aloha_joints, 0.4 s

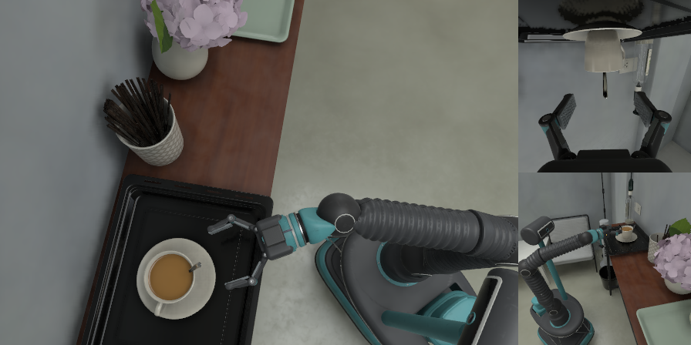R joints -50 -9 87 56 30 125, 345 484 1119, 27 96 -9, -96 27 0, 92. Torso joints 145. Camera 256 455 1909, 22 -15 -96, -57 -82 0
[-0.866, -0.154, 1.516, 0.984, 0.522, 2.185, 0.96, 0.145]

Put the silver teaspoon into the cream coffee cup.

[-0.822, -0.184, 1.404, 0.756, 0.688, 2.429, 1.00, 0.145]
